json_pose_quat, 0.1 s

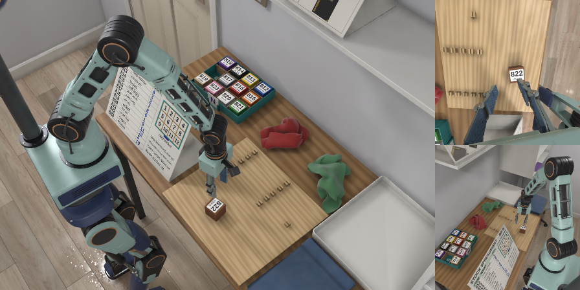R 329 -279 933, 0 0 -100, -93 -38 -1, 53. Base. Camera -92 -991 2251, 31 51 -80, 83 -56 -4
{"arm": {"position": [0.329, -0.279, 0.933], "rotation": [0.003, -0.831, 0.557, -0.001], "gripper": 0.053}, "base": [0.000, 0.000, 0.000]}

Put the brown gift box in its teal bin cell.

{"arm": {"position": [0.307, -0.294, 0.927], "rotation": [-0.002, -0.801, 0.599, 0.002]}}
